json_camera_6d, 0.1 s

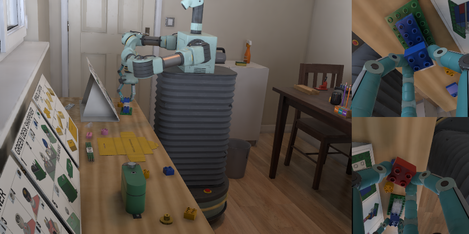R -288 -227 2285, -7 95 29, 98 12 -16, 19, tips 0 -36 147, 5 5 145, -7 5 147. L -258 -101 2084, -5 96 28, -99 -2 -11, 20, tips 0 35 147, 7 -7 146, -5 -8 148. Base. Camera 598, 7 -95 -29
{"right": {"position": [-0.288, -0.227, 2.285], "rotation": [0.186, -0.272, 0.944, 0.980, 0.122, -0.158], "gripper": 0.019, "thumb": [0.000, -0.036, 0.147], "index": [0.005, 0.005, 0.145], "middle": [-0.007, 0.005, 0.147]}, "left": {"position": [-0.258, -0.101, 2.084], "rotation": [0.095, 0.288, -0.953, -0.994, -0.022, -0.106], "gripper": 0.020, "thumb": [0.000, 0.035, 0.147], "index": [0.007, -0.007, 0.146], "middle": [-0.005, -0.008, 0.148]}, "base": [0.000, 0.000, 0.000]}

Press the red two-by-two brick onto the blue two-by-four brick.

{"right": {"position": [-0.288, -0.227, 2.285], "rotation": [0.186, -0.273, 0.944, 0.980, 0.123, -0.158], "gripper": 0.004, "thumb": [0.001, -0.019, 0.141], "index": [-0.008, -0.005, 0.136], "middle": [0.003, -0.008, 0.139]}, "left": {"position": [-0.258, -0.093, 2.080], "rotation": [0.106, 0.288, -0.952, -0.993, -0.018, -0.116], "gripper": 0.005, "thumb": [0.000, 0.018, 0.141], "index": [-0.002, 0.004, 0.140], "middle": [0.003, 0.004, 0.141]}, "base": [0.000, 0.000, 0.000]}
